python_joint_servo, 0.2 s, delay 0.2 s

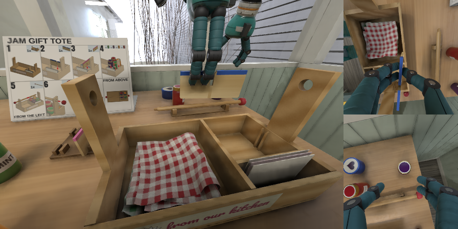R joints 86 57 -66 66 -102 77 -54, 659 -321 182, 37 -5 -93, -14 -99 -1, 69, tips 0 -44 145, 12 42 147, -12 43 147. L joints 103 17 -70 78 -85 93 72, 416 -106 180, 0 -1 -100, 99 -17 0, 0, tips 0 9 145, 12 -7 147, -12 -7 146. Torso joints 486. Base. Head -10 30. Camera 197 -16 227, 85 -15 -50, -17 -99 0
right.servo_j([1.507, 0.997, -1.146, 1.144, -1.777, 1.338, -0.946])
right.gripper.move(0.069)
right.move_thumb(0.000, -0.044, 0.145)
right.move_index(0.012, 0.042, 0.147)
right.move_middle(-0.012, 0.043, 0.147)
left.servo_j([1.796, 0.302, -1.222, 1.357, -1.492, 1.631, 1.258])
left.gripper.move(0.000)
left.move_thumb(0.000, 0.009, 0.145)
left.move_index(0.012, -0.007, 0.147)
left.move_middle(-0.012, -0.007, 0.146)
torso.move(0.486)
base.move(0.000, 0.000, 0.000)
head.move(-0.173, 0.522)

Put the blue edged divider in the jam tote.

right.gripper.move(0.070)
right.move_thumb(0.000, -0.044, 0.146)
left.servo_j([1.808, 0.184, -1.249, 1.375, -1.509, 1.591, 1.537])
left.move_thumb(0.000, -0.013, 0.132)
left.move_index(0.012, 0.011, 0.138)
left.move_middle(-0.012, 0.009, 0.138)
head.move(-0.175, 0.522)
